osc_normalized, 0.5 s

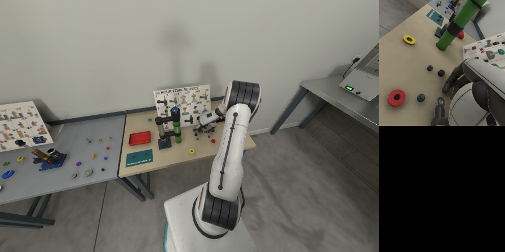R 548 -234 759, 0 0 -100, 36 93 0, 17, tips 24 41 155, 24 95 156, 9 63 100, -14 58 89, -31 56 80. Base. Head -23 48. Camera 15 124 1521, 62 -26 -74, -39 -92 0

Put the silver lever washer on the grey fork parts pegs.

[0.002, 0.018, 0.163, 0.000, 0.000, 0.000, 0.77, 0.000, 0.000, 0.000, -0.002, -0.016, -0.001, 0.002, -0.002, 0.014, 0.001, -0.005, 0.026, -0.004, -0.001, 0.018, 0.000, 0.000, 0.000, 0.000, 0.000]
